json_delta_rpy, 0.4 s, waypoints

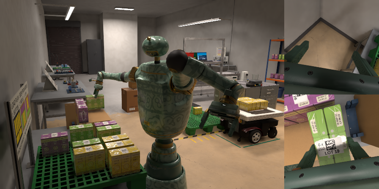R 162 -828 382, 34 -8 -94, -22 -97 0, 75. L 220 557 515, 74 16 -66, 21 -98 0, 110. Base. Camera 920 1043 838, -56 -80 -22, -82 57 0

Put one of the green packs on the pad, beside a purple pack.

{"right": {"position": {"x": 9.9, "y": -0.9, "z": -11.1}, "rotation": {"roll": -0.5, "pitch": -0.3, "yaw": 0.0}, "grip": 0.57}, "left": {"position": {"x": -0.4, "y": 1.6, "z": -0.8}, "rotation": {"roll": -0.1, "pitch": 0.0, "yaw": 0.0}}, "base": {"forward": 0.1, "left": 0.1, "turn_left": 0.0}}
